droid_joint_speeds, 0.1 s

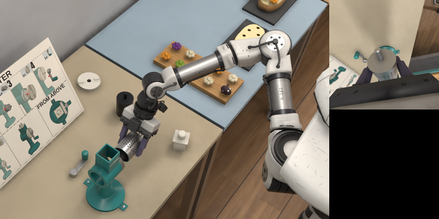R joints 59 111 -104 115 -56 51 131, 685 61 142, 1 43 -90, -100 2 0, 59. Torso joints 664. Base. Camera 182 907 1532, 28 -57 -77, -83 -55 11

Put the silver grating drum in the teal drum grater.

[-0.01, 0.01, 0.01, 0.01, 0.00, 0.00, 0.02, 0.52, 0.000, 0.000, 0.000, 0.00]
